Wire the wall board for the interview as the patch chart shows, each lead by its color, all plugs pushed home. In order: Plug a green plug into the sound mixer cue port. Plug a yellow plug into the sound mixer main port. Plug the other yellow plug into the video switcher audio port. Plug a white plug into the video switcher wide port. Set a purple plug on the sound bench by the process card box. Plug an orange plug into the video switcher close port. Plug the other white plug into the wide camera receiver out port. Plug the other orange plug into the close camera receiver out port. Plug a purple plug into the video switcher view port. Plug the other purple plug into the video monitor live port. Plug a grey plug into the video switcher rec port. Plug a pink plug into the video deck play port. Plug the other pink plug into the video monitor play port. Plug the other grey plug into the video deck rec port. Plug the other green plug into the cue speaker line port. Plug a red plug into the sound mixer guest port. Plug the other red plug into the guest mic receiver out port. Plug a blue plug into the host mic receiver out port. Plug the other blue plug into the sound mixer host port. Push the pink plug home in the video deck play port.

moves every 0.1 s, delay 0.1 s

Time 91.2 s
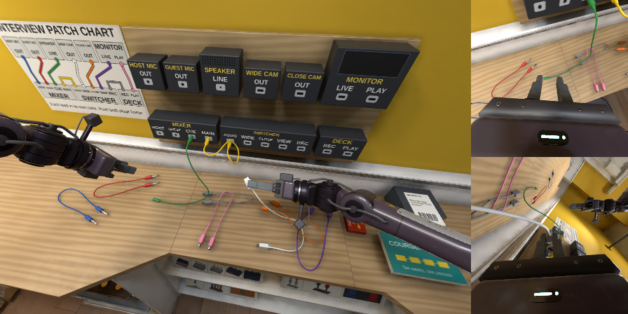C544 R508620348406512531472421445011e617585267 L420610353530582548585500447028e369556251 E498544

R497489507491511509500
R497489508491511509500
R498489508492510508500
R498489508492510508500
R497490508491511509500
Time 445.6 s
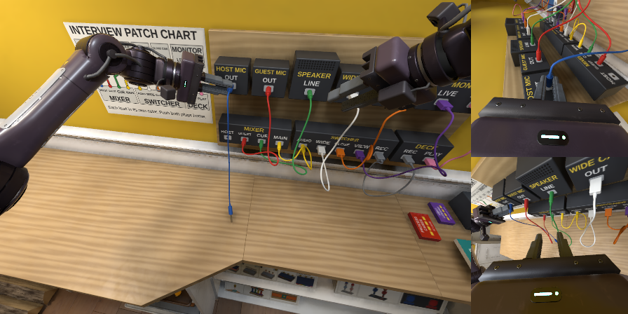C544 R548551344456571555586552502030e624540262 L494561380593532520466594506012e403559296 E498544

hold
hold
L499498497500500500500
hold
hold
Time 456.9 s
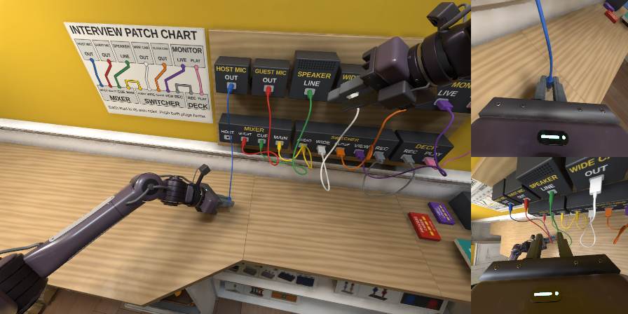C544 R548551344456571555586552502030e624540262 L494651352572563528551478417012e399600273 E498544

L497494505514505501500
L497494505514505501500
L497494505514506502500
L496494505514506502500
L496494506515505501500
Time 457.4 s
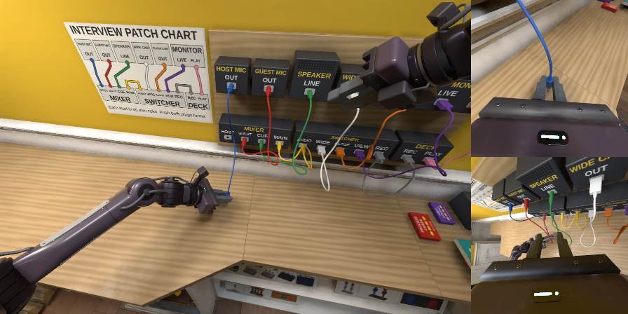C544 R548551344456571555586552502030e624540262 L493648355574558536541504409012e396599271 E498544

L497495506515505501500
L498495505514506502500
L497495505514505502500
L496494505514505502500e497496501
L496494504514506502500
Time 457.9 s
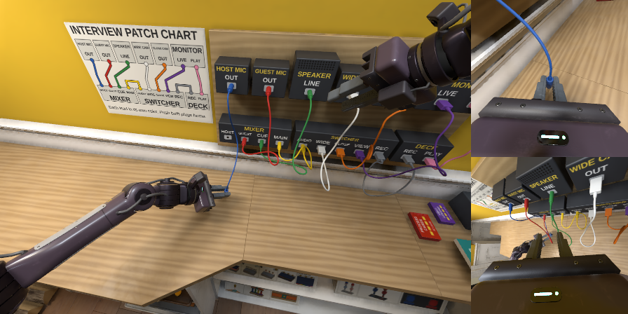C544 R548551344456571555586552502030e624540262 L491646359576549543531530410012e394599269 E498544

L497494505514506501500
L497495505514505501500
L497494505514505502500
L497494505514506502500
L497494505514506502500
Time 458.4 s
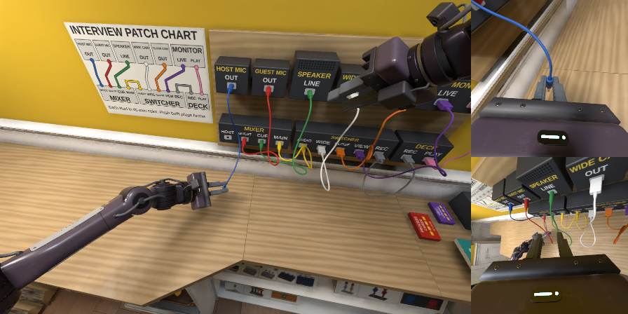C544 R548551344456571555586551502030e624540262 L490643362579540546520554418012e393597269 E498544

L497494505515505501500
L497494505515505501500
L497494504514505502500
L497493504514506502500
L498492503514506502500
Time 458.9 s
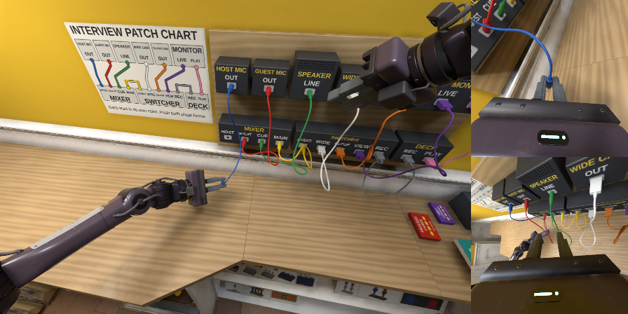C544 R548551344456571555586551502030e624540262 L488640365583530547510575435012e392597269 E498544

L498490503514505501500
L499487502514506501500
L499485501514506502500
L499486501514505502500
L499486501514505502500
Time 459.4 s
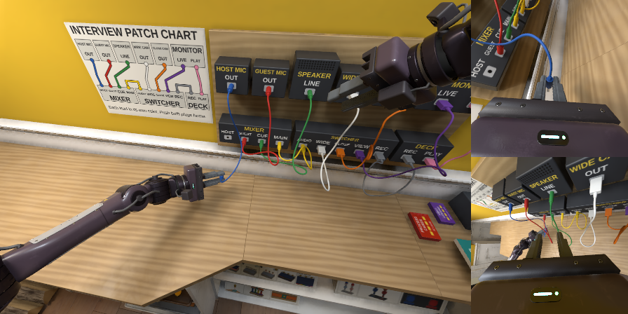C544 R548551344456571555586551502030e624540262 L488634367587521545500590457012e392595271 E498544

L499486501514506502500
L499486501514506501500
L498486501514506501500
L498486500514506502500
L499483500514505502500
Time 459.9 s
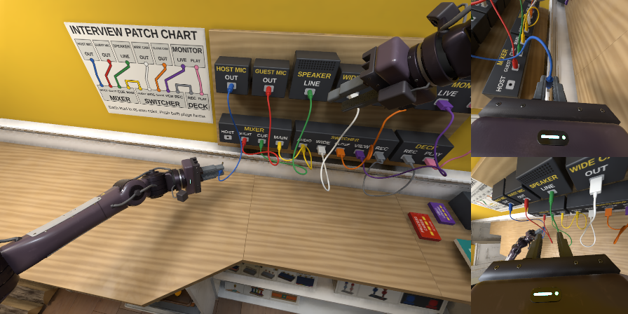C544 R548551344456571555586551502030e624540262 L487627368591512539494598483012e392592273 E498544

L501479500512505501500
L503475500508503501500
L505472500504502501500
L507471500
L507473501
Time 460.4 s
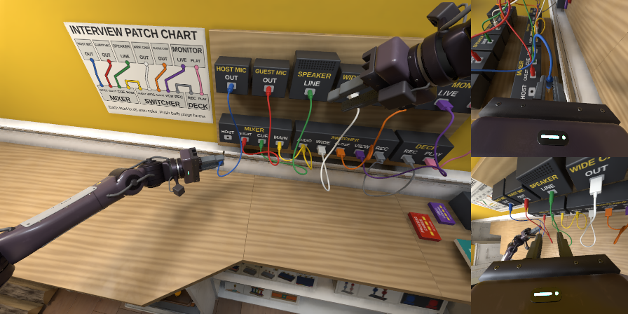C544 R548551344456571555586551502030e624540262 L488615369593508534490600502012e391588276 E498544

L505480504
L504487504
L502493503
hold
L499499499
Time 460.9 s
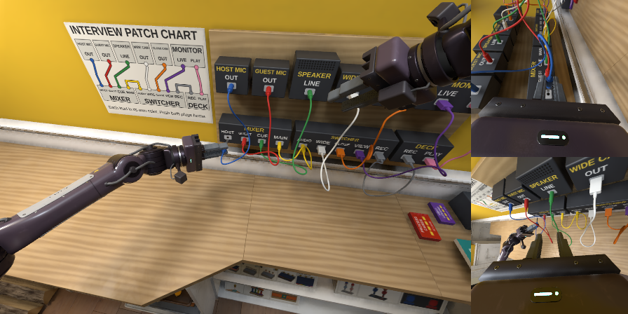C544 R548551344456571555586552502030e624540262 L491606371594509534490600502012e391585278 E498544

hold
hold
L500499500
L500499502500499499500
L500500503
L500500503
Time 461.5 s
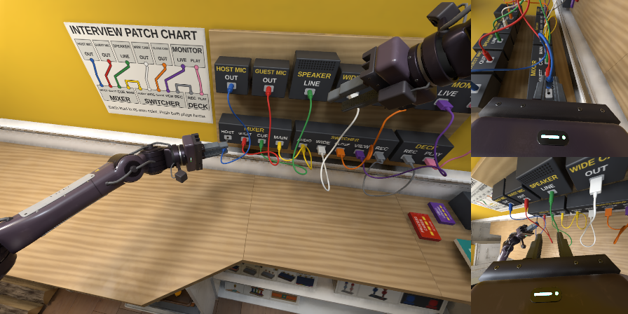C544 R548551344456571555586551502030e624540262 L491606372593508535491600502012e391586278 E498544

L500499503
L500499502
L500499501
L499499501
L499499501
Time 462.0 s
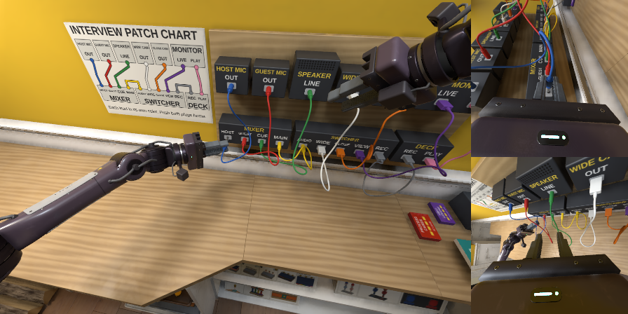C544 R548551344456571555586551502030e624540262 L491606374593508535491600502012e393586279 E498544

L499499501
L500499501
L500499501
L500499501
L500499501
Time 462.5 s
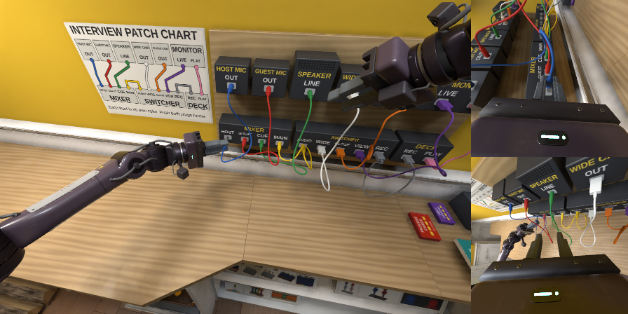C544 R548551344456571555586551502030e624540262 L491606375593508535491600502012e393586280 E498544

L500499501
hold
L500499500
L500499501
hold
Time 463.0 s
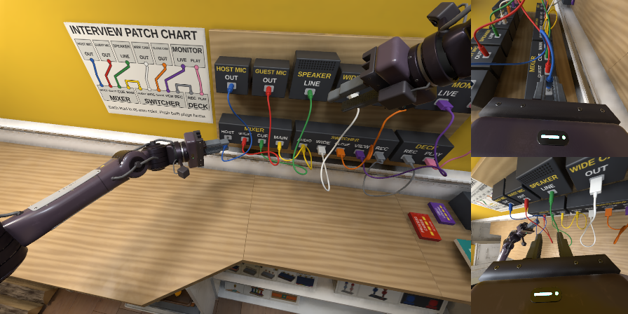C544 R548551344456571555586551502030e624540262 L492606376593508535491600502012e394586281 E498544

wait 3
L500499500
L500499501
L501499502
L501499502
L501499503
